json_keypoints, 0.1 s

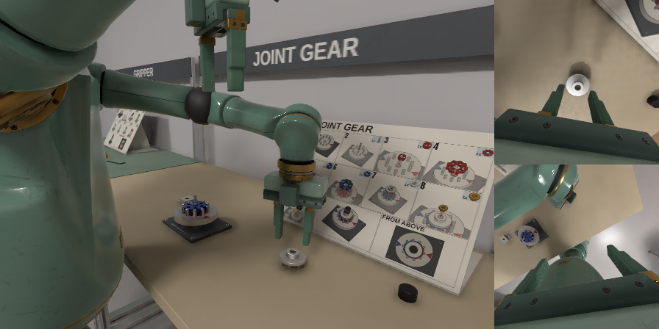R 312 -112 351, 0 0 -100, 0 -100 0, 110. L 460 -101 66, -1 1 -100, 63 -78 -1, 46. Base. Camera 166 -532 338, 40 88 -24, 91 -41 0
{"right": {"points": [312.4, -112.4, 471.3, 312.2, -47.5, 351.2, 312.2, -177.5, 351.3]}, "left": {"points": [460.9, -102.0, 185.7, 480.8, -126.7, 65.4, 439.4, -75.8, 66.0]}, "base": [0.0, 0.0, 0.000]}

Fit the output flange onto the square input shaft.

{"right": {"points": [312.4, -112.1, 471.2, 312.3, -47.1, 351.2, 312.4, -177.1, 351.2]}, "left": {"points": [462.6, -105.3, 176.6, 482.9, -130.3, 56.5, 441.6, -79.3, 56.8]}, "base": [0.2, 0.2, 0.000]}
